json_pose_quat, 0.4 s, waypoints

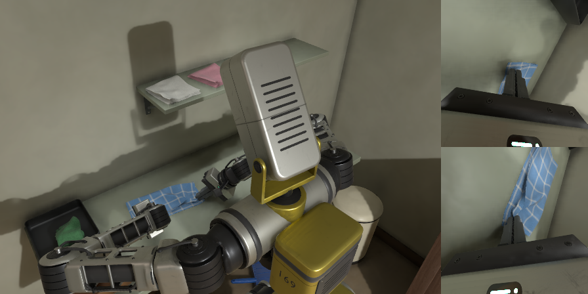R 435 -63 18, 55 44 -71, 57 42 71, 2. L 471 152 19, 71 -6 -70, 71 -1 71, 2. Base. Camera -303 468 917, 61 -52 -60, -65 -76 0
{"right": {"position": [0.435, -0.063, 0.018], "rotation": [0.160, 0.413, 0.826, 0.349], "gripper": 0.002}, "left": {"position": [0.471, 0.152, 0.019], "rotation": [0.290, 0.664, 0.642, 0.253], "gripper": 0.002}, "base": [0.000, 0.000, 0.000]}

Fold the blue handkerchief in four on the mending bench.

{"right": {"position": [0.435, -0.062, 0.019], "gripper": 0.017}, "left": {"position": [0.473, 0.152, 0.021], "rotation": [0.289, 0.664, 0.642, 0.252], "gripper": 0.017}}
